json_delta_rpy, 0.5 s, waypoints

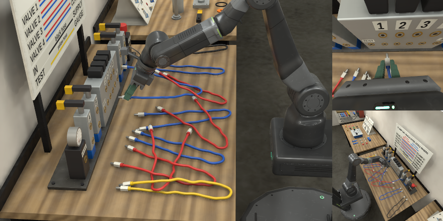R 680 56 96, 53 4 -85, 8 -100 0, 15. Base. Camera 302 1563 1025, 14 -83 -54, -99 -13 -5

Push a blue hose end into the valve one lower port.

{"arm": {"position": {"x": 23.7, "y": 10.5, "z": -15.9}, "rotation": {"roll": 0.1, "pitch": -0.7, "yaw": -3.9}, "grip": 0.00}, "base": {"forward": -0.1, "left": 0.0, "turn_left": 0.0}}
